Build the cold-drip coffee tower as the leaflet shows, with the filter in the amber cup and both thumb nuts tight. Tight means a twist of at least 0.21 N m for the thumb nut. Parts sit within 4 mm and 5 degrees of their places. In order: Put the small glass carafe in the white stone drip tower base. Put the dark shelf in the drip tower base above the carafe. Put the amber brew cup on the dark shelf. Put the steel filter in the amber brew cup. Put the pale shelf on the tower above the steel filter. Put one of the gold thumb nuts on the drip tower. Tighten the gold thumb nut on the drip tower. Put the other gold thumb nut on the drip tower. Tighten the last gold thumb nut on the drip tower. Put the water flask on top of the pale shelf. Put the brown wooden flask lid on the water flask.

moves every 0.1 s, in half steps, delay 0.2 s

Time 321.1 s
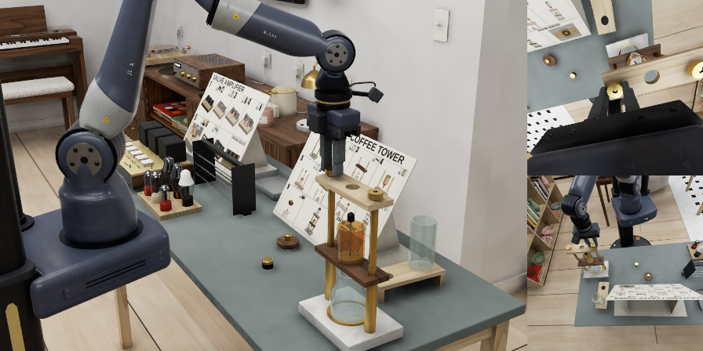C521 R533615542500600498549499413027e458518543

R500500498500578498500
R498500498500580500500
R500500498500580500500
R498500500500582500500
R498500500500580498500
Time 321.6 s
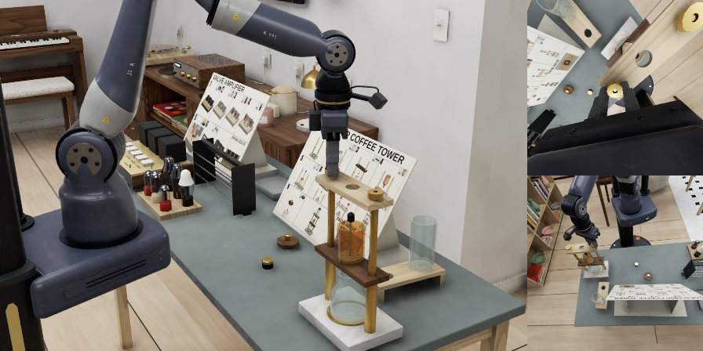C521 R533615542499600499489499401027e458518543

R498500500500578498500
R498500500500578500500
R498498500500580500500
R498498500500580500500
R498498500500578500500
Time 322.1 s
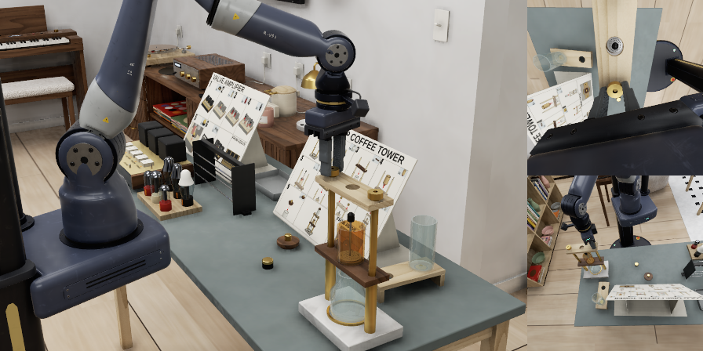C521 R533615542499600499424499435027e458518543

R498498500500580500500
R498500500498582500500
R498500500498580500500
R498498500500580500500
R498498500500580498500
